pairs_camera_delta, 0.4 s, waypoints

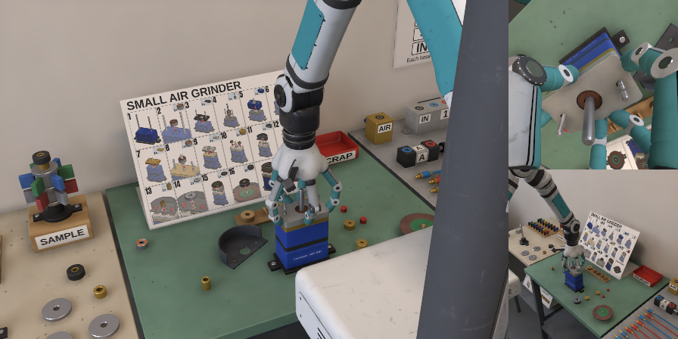R 91 76 1093, 5 85 53, -36 -48 80, 48, tips 0 -37 146, 51 -16 146, 10 28 143, -10 28 143, -54 -17 146. Base. Camera 775, -5 -85 -53

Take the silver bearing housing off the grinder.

position x=+0 y=-4 z=-3 grip=-16 thumb thumb_x=+0 thumb_y=+32 thumb_z=-17 index index_x=-46 index_y=+14 index_z=-19 middle middle_x=-6 middle_y=-36 middle_z=-19 ring ring_x=+5 ring_y=-36 ring_z=-18 little little_x=+46 little_y=+14 little_z=-17 | base forward=+0 left=+0 turn_left=+0.0
